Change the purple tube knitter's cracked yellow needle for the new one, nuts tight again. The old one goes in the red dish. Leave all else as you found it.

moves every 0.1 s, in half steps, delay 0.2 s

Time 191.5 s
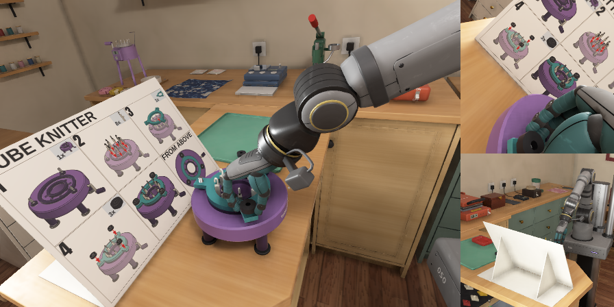C531 R498574332501600500409501541023t513521605i517556606m504557606e595501307

R503500500500466500500t501515496i500492497m500497498
R503500500500444500500t502522493i500487495m500495497
R501498502500432500500i499486495m500493497
R500498503500420500500t501520493i499486495m500492497
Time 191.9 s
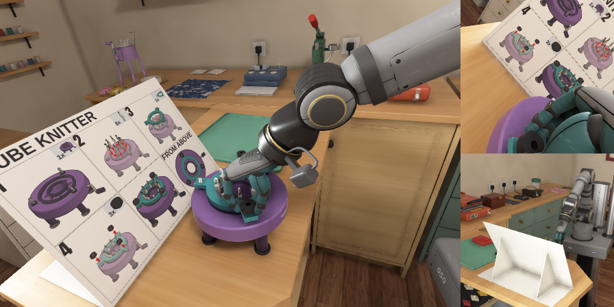C531 R499574332501600500405501532020t513523605i518555605m504556605e595500307

R500498503498406501500
R500496503498394501500t500519494
R500496503497388503500t499519494
R498496501497386503500
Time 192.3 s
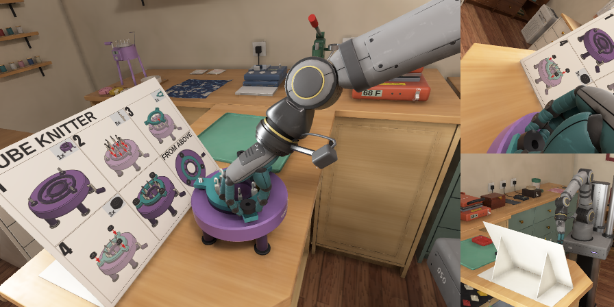C531 R499574332502600500401502487019t515524604i518554605m503556605e593501310

R498498501498386501500
R498498501498386501500
R500498503498386501500
R500498503498386501500
